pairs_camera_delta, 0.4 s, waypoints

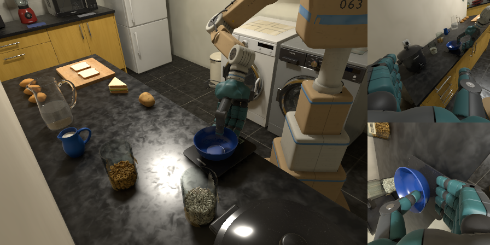R 142 25 906, -24 97 6, 43 5 90, 38, tips 0 -35 180, 43 30 183, 14 30 183, -14 30 183, -43 30 183. L 600 -18 501, -93 32 18, 7 -32 94, 156, tips 0 97 180, 43 -93 183, 14 -93 183, -14 -93 183, -43 -93 183. Camera 1538, -7 -81 -59

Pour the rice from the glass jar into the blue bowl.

R: position x=+3 y=-17 z=-3 grip=-1 thumb thumb_x=+0 thumb_y=+1 thumb_z=+1 index index_x=+0 index_y=+0 index_z=+0 middle middle_x=+0 middle_y=+0 middle_z=+0 ring ring_x=+0 ring_y=+0 ring_z=+0 little little_x=+0 little_y=+0 little_z=+0 | L: position x=+0 y=+0 z=+0 rotation rx=-0.1 ry=+0.0 rz=+0.0
